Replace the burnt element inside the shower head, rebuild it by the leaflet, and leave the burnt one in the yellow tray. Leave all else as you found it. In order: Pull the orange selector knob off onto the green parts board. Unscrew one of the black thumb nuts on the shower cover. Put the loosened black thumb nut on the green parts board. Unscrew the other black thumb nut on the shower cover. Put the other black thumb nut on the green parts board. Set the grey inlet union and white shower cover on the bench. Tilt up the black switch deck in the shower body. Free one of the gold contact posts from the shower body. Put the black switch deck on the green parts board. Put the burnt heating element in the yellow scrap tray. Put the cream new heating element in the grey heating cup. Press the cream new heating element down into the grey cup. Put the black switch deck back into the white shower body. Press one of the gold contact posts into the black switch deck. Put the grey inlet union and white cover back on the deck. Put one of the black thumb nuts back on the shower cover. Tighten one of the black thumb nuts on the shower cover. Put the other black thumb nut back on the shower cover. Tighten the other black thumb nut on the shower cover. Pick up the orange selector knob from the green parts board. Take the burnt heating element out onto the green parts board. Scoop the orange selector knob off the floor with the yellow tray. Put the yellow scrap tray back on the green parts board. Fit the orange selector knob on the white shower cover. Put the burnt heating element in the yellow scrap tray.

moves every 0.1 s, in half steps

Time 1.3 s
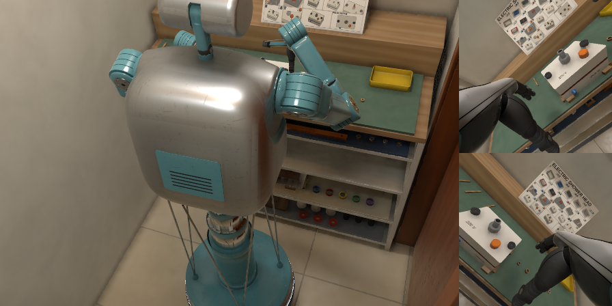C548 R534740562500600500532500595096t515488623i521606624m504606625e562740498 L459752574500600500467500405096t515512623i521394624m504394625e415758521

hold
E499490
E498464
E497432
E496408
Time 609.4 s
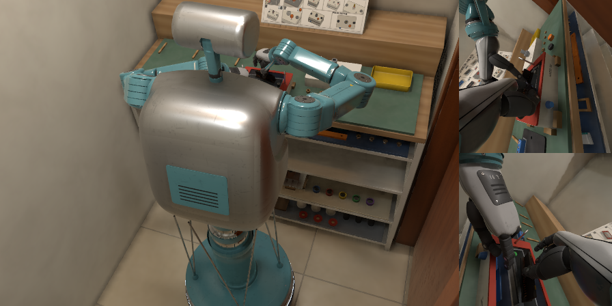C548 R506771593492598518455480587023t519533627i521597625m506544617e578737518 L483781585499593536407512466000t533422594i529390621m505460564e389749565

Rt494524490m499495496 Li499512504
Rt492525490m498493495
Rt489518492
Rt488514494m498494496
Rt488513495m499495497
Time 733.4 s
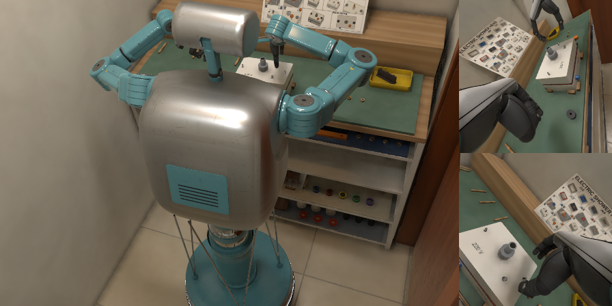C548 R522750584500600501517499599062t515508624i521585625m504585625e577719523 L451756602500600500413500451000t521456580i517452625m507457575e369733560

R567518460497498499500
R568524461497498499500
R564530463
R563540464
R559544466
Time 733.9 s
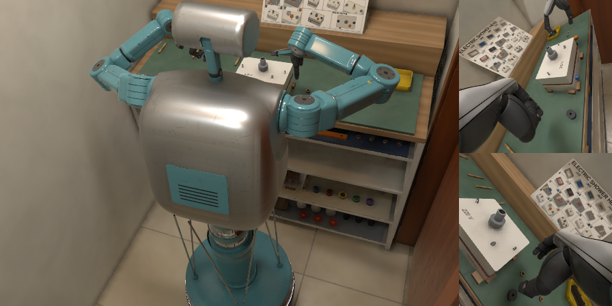C548 R539758574500600500516500599062t515508624i521585625m504585625e591724507 L451757602500600500413500451000t521456580i517452625m507457575e369733560

R557542466
R545548470500498500500
R527562478e517516457
R512566488
R508556494
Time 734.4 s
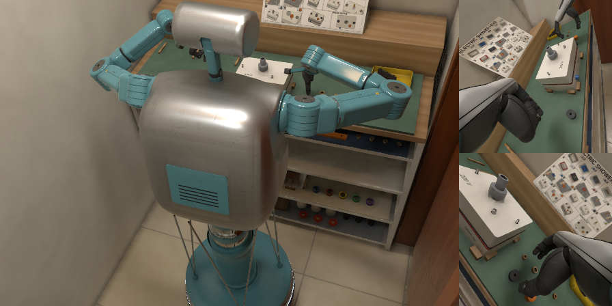C548 R547772569500600500515500599062t515508624i521585625m504585625e597728494 L451757602500600500413500451000t521456580i517452625m507457575e369734561

R507534497
R504516498
hold
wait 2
Rt500499500i500501500m500499500
Rt500495501i498506501m500489498
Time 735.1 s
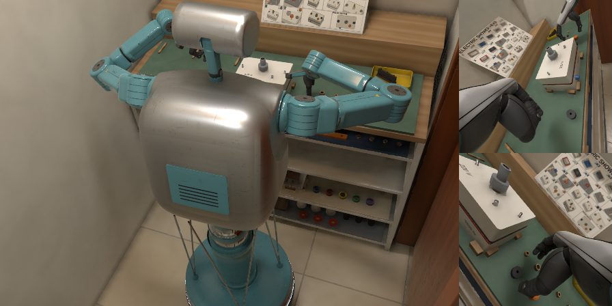C548 R548776568500600499515501599062t515508624i521585625m504585625e597730493 L451756602500600500413500451000t521456580i517452625m507457575e369734561

Rt500488501i496514501m501467479
Rt500483500i495517499m502461461
Rt501485498i496513497m502472455
hold
Rm501498486
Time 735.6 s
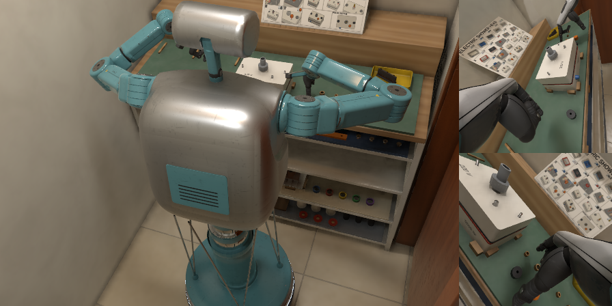C548 R548776568500600500515500599068t515490624i516602625m506544579e597730493 L451756602500600500413500451000t521456580i517452625m507457575e369734561

Rm500499495
hold
hold
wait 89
Ri500503499
hold
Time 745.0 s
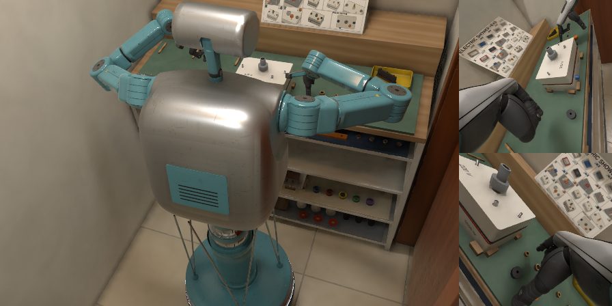C548 R548776568500600500515500599070t516488623i515603625m506543574e597730493 L451756602500600500413500451000t521456580i517452625m507457575e369734561

hold
hold
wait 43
R500504500t500508501i500496501
R498508501t500514501i500491501
R496516502t500516501i500487501
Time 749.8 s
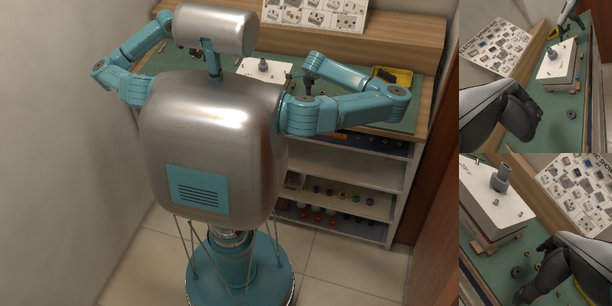C548 R547776568500600499515501599061t516495624i515600626m506543574e597731493 L451756602500600500413500451000t521456580i517452625m507457575e369734561

R496520502t500513500
R498522501t499513500i499490499
R498524501500502500500t499514500i499489500
R498524501t500508500i500488500
R498524501t500504500i500489500
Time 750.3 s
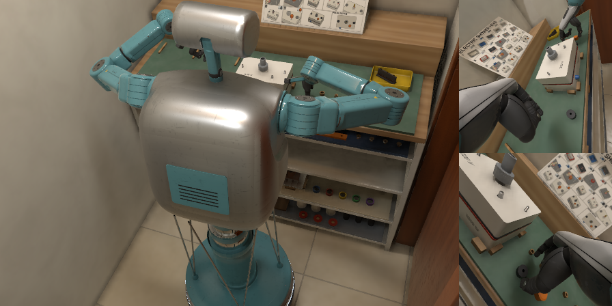C548 R547782569500600499516501599032t515515624i515582626m506543574e596734493 L451756602500600500413500451000t521456580i517452625m507457575e369734561

R498524501t500502500i500495500
R498526501i500496500
R498524501t500503500
R499524498t500501500i500496500
R499520498t501511499i501488498m500500498
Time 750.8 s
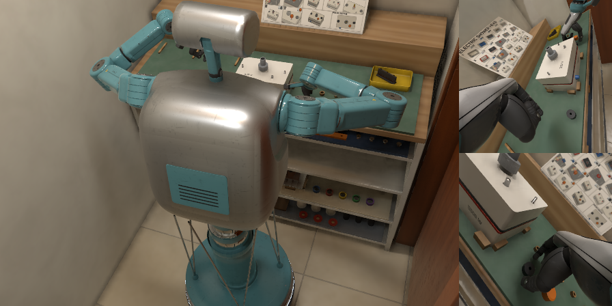C548 R546788569500600499516501599026t515518624i515575625m506543574e595737493 L451756602500600500413500451000t521456580i517452625m507457575e369734561

R500516500t500502500i500497500m500501500
Ri500502500
Rm500500501
hold
Rt500499500
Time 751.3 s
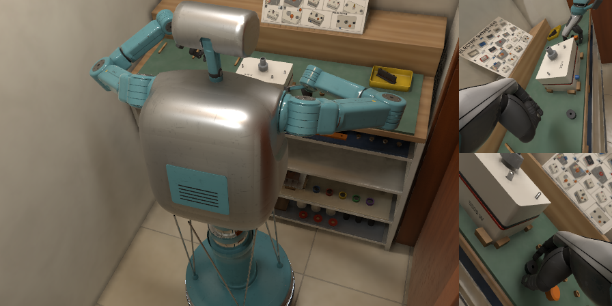C548 R546790569500600500516500599024t515520624i515574625m506543574e594738492 L451756602500600500413500451000t521456580i517452625m507457575e369734561

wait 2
R504500498t500501500
R504498498502498499500t501509499i501492499m500500499
Rt500502500i500498500m500501500
R502500499t500507499i500494499m500500499
Rt501516496i502485496m500500498
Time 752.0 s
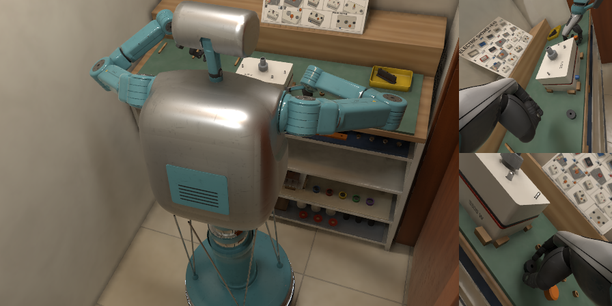C548 R547790569500600500515500599017t515524624i516570625m506544574e595737491 L451756602500600500413500451000t521456580i517452625m507457575e369734561

R500500500t500502500i500497500m500500501
Rt500495501i499504501
Rt500493501i499505501
R500500500t500494501i499504501
Rt500498500i500501500
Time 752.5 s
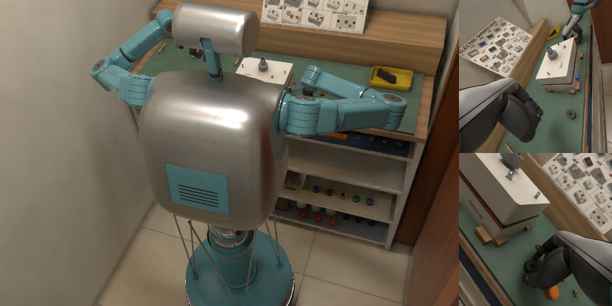C548 R547790569500600500515500599019t515523624i515571625m506544574e595737491 L451756602500600500413500451000t521456580i517452625m507457575e369734561

Rt500506500i500495500
hold
Rt500505500
Rt500504500i500495500
Rt500502499i500497499
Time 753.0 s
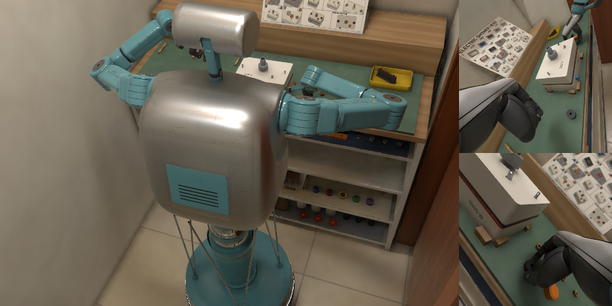C548 R547790569500600500515500599013t515527625i515567626m506544574e595737491 L451756602500600500413500451000t521456580i517452625m507457575e369734561

Rt500508498i501491498m500500497
Rt501514496i502486496
Rt501515496i502486496m500500497
Rt501516496i502485496m500500497
Rm500500497
Rm500500497
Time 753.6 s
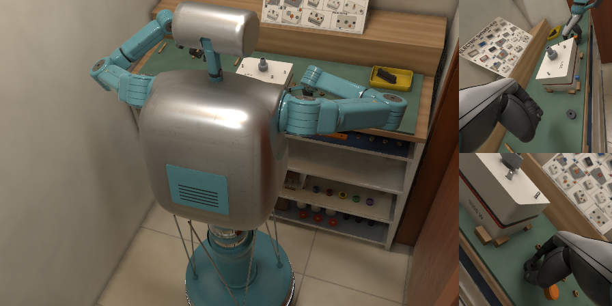C548 R547790569500600500515500599011t515529624i516565625m506544570e595737491 L451756602500600500413500451000t521456580i517452625m507457575e369734561

Ri502485495m500500497
hold
Rt502515496m500500497
hold
Rm500500497
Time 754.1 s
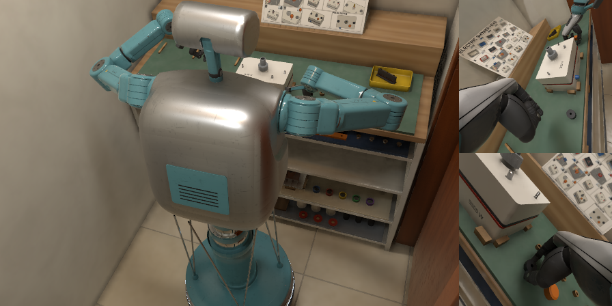C548 R547790569500600500515500599011t515528624i515565625m506544566e595737491 L451756602500600500413500451000t521456580i517452625m507457575e369734561

hold
hold
R500480500498494501500m500501498
R501460502498486501500e513468499
R499452503498476501500
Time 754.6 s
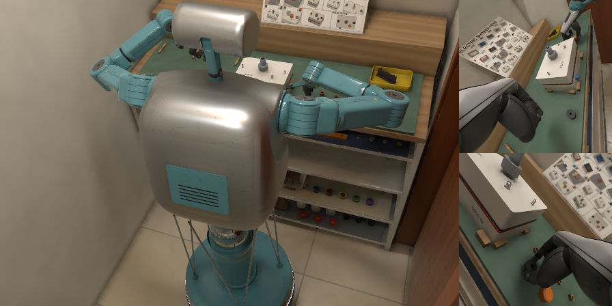C548 R547785569500600500508500600011t516528624i515565625m506545563e596735491 L451756602500600500413500451000t521456580i517452625m507457575e369734561

R497456504500472500500
R498458505501468502500
R498460505501466502500
R498460505500466500500
R498460505500468500500
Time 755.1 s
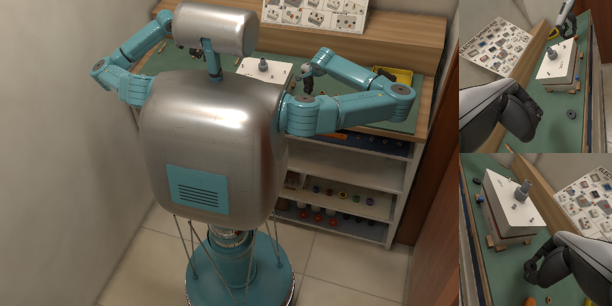C548 R546774570500600500479500598011t516528624i515565625m506545562e599727490 L451757602500600500413500451000t521456580i517452625m507457575e369733561

R498462505500468500500
R498464505500466500500
R494468507498466501500
R490470511498466501500
R485472511500466500500
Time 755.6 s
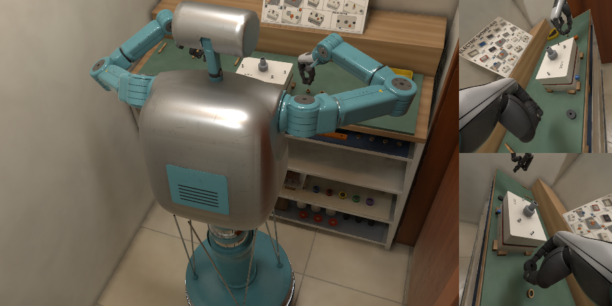C548 R545766572500600499451501587011t516528624i515565625m506545562e599723492 L451757602500600500413500451000t521456580i517452625m507457575e369733561

R485474511500466500500
R485474511501468502500
R486474513501468502500
R484474512500466500500
R482474513500466500500
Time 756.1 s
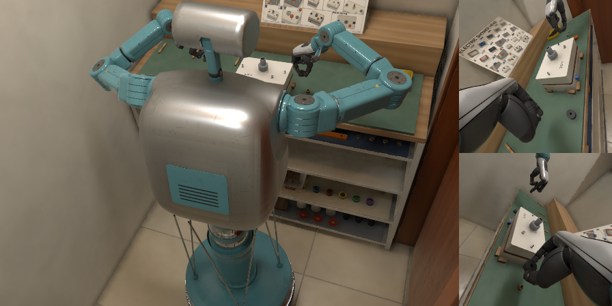C548 R540759575499600499427500569011t516528624i515565625m506545562e596721498 L451756602500600500413500451000t521456580i517452625m507457575e369733561

R479480517500466500500e482490537
R476488520500468500500
R474494521500468500500
R474496519500466500500
R472494520500466500500
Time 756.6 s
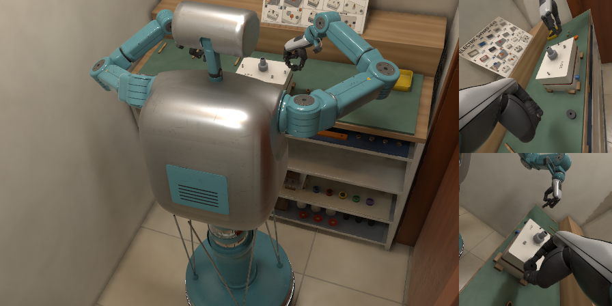C548 R534756580499600499410500544011t516528624i515565625m506545562e590721509 L451756602500600500413500451000t521456580i517452625m507457575e369733561

R473494522502468499500
R474498519502468499500
R475502518500470500500
R478506515500474500500
R482508513500480500500
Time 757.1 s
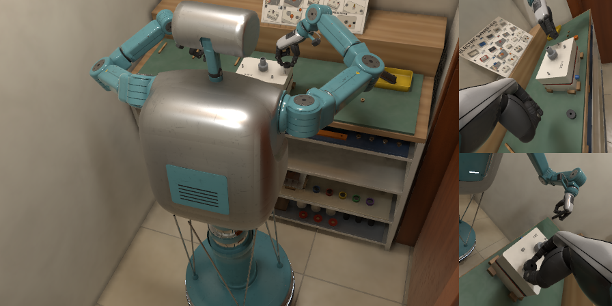C548 R528756584500600500402500519011t516528624i515565625m506545562e582721519 L450757602500600500413500451000t521456580i517452625m507457575e369733561

R490506507500488500500
hold
hold
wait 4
R500502500
R500504500
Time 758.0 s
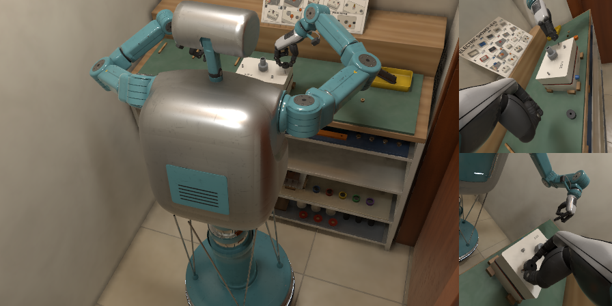C548 R527757585499600500401500516011t516528624i515565625m506545562e580721521 L451757602500600500413500451000t521456580i517452625m507457575e369733561

R498506501499500498500
R496506502
R496506502
R498508501502500499500
R498510501
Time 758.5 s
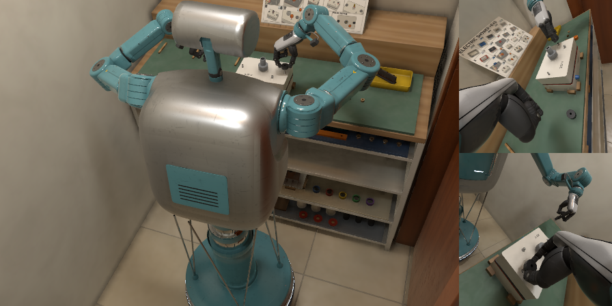C548 R526759585501600500401501516011t516528624i515565625m506545562e579722521 L450757602500600500413500451000t521456580i517452625m507457575e369733561

R497510499
R497508499
R500506500
R500504500
hold
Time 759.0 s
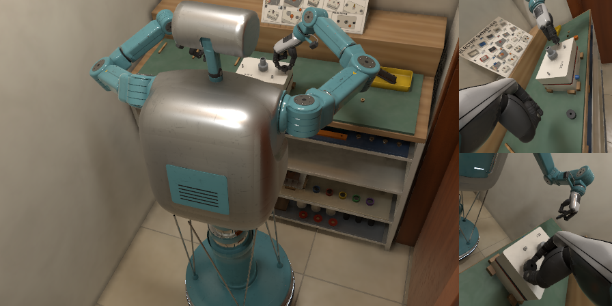C548 R526761585501600500401501516011t516528624i515565625m506545562e579723521 L451756602500600500413500451000t521456580i517452625m507457575e369733561

hold
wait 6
R501500502
R501502502
R501504502498500501500
hold
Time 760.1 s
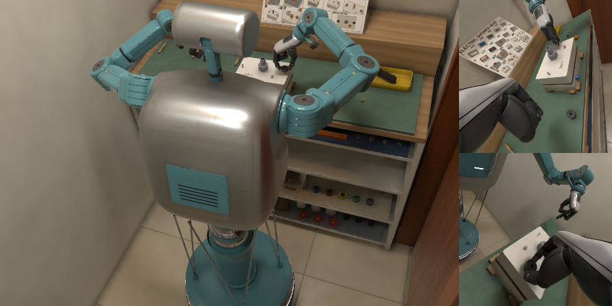C548 R526761586500600499401500516011t516528624i515565625m506545562e579723521 L451756602500600500413500451000t521456580i517452625m507457575e369733561

R500504500
R499506498
R499506498
R500506500
hold
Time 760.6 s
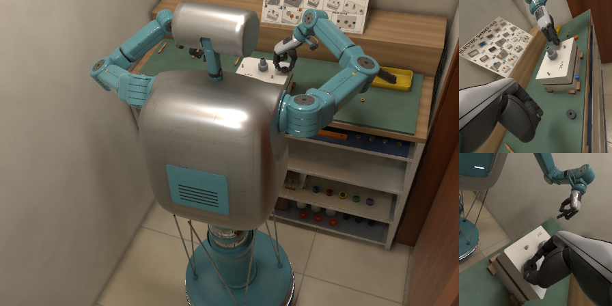C548 R526763585500600499401500516011t516528624i515565625m506545562e579724521 L451756602500600500413500451000t521456580i517452625m507457575e369733561

R500504500
R500504500
R500506500
hold
R497504499
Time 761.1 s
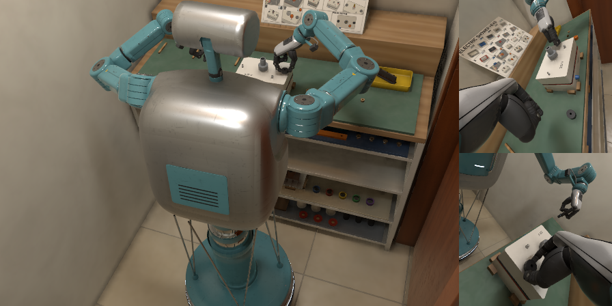C548 R526764585500600499401500516011t515528624i515564625m506545562e579724521 L451756602500600500413500451000t521456580i517452625m507457575e369733561

R497502499
R500500500
Rt501516495i502487496
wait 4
Rt501512497i502488497
Rt501504499i501496499m500500501
Rt500495500i500505500m500500502
Rt498496500i502504500m500500503
Rt492498500i507502500m500500503
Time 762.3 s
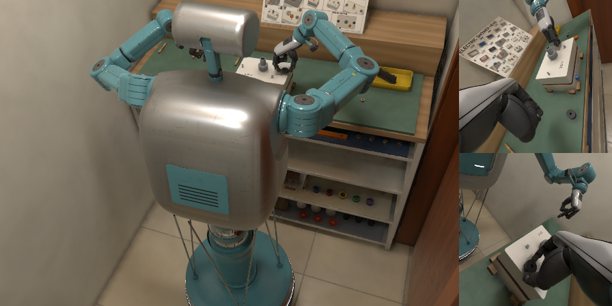C548 R526764585500600499401500516017t515524624i517568625m506545565e579725521 L450756602500600500413500451000t521456580i517452625m507457575e369733561

Rt487503500i513497500
Rt485507500i514494500m500500502
Rt490508500i510493500
Rt498510500i502491499m500499502
Rt506512499i495489497
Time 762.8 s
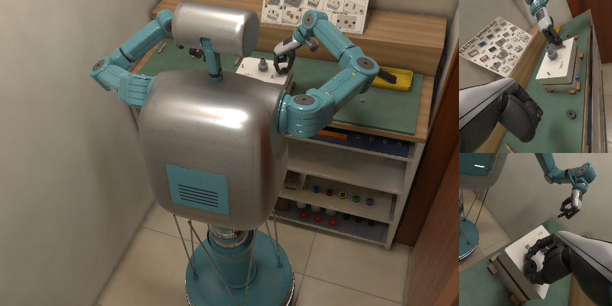C548 R526764585500600499401500516003t500533624i531560625m506544568e579725521 L451756602500600500413500451000t521456580i517452625m507457575e369733561

Rt509512499i492488497
Rt510507499i494491497m500500501
Rt510506499i494491497
Rt511506499i494492497
Rt511507498i493492496
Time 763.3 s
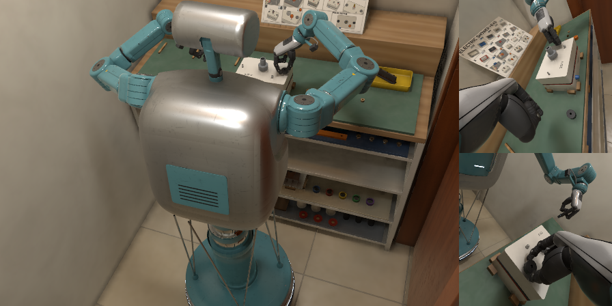C548 R526764585500600499401500515006t504532625i526561626m506544569e579725521 L450756602500600500413500451000t521456580i517452625m507457575e369733561

Rt512508497i493491496
Rt512509497i493491496
Rt511511496i494490496
Rt510512496
Ri498488497
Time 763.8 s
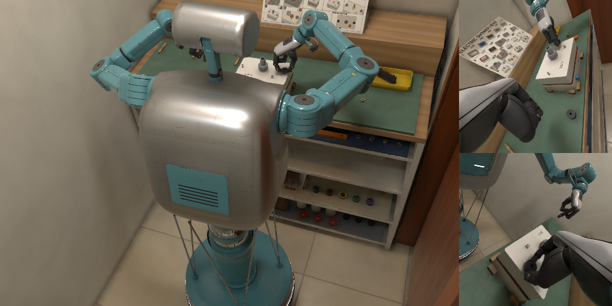C548 R526764586500600499401500516011t514528624i516564625m506544569e579725521 L451757602500600500413500451000t521456580i517452625m507457575e369733561

Rt503499500i498501500
Rt502496500i498504500
Rt501496500
Rt496498500i505503500
Rt488501500i511499500
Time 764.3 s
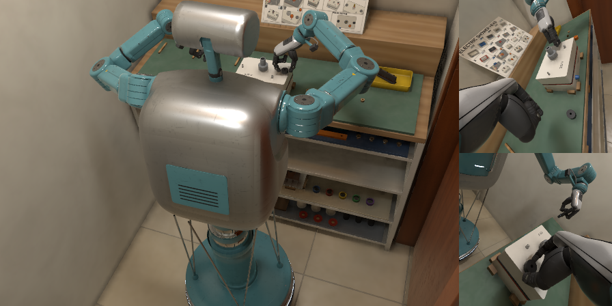C548 R526764585500600499401500516017t514524624i517569625m506544569e579725521 L451756602500600500413500451000t521456580i517452625m507457575e369733561

Rt483506500i515495500
Rt485508500i513493500
Rt494509499i506492499
Rt504511499i498489498
Rt509512499i493487497
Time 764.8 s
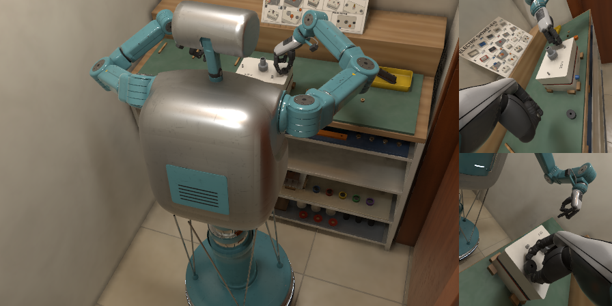C548 R526764585500600499401500516002t501535624i530559625m506544569e579725521 L450757602500600500413500451000t521456580i517452625m507457575e369733561

Rt511507500i494490498
Ri494491497
Rt511506499i494492497
Rt510507498i493492496
Rt511508497i493492496
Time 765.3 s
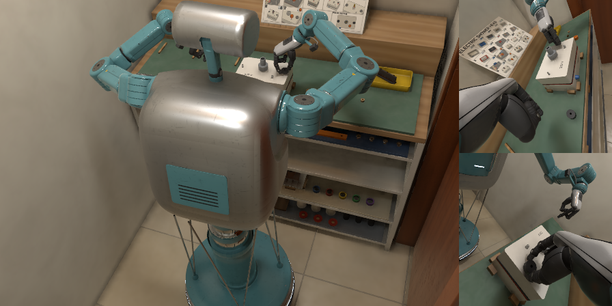C548 R526764585500600499401500515006t505531625i525562626m506544569e579725521 L450757602500600500413500451000t521456580i517452625m507457575e369733561

Rt512509497i493491496
Rt512510497i494490496
Rt511511496i494489496
hold
Rt504500500i497500500
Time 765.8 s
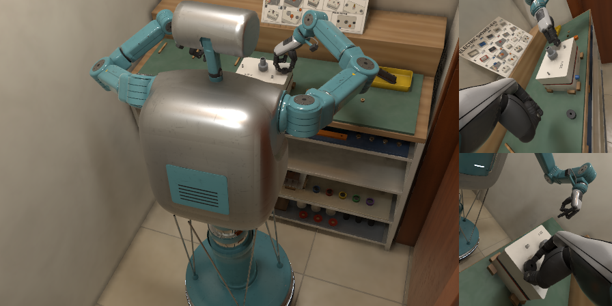C548 R526764586500600499401500516011t515528624i515564625m506544569e579725521 L451757602500600500413500451000t521456580i517452625m507457575e369733561

Rt502497500i499503500
Rt502496500i500505500
Rt499497500i502504500
Rt491500500i508501500
Rt485504500i514496500
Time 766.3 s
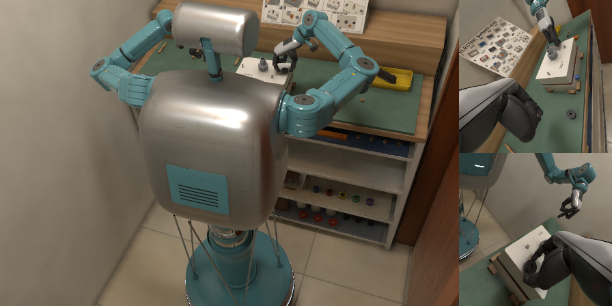C548 R526764585500600499401500516017t511524625i520569625m506544569e579725521 L451756602500600500413500451000t521456580i517452625m507457575e369733561

Rt484508500i515492500
Rt490509499i509492499
Rt500510499i501490498
Rt507512499i494488497
Rt509511499i493488497
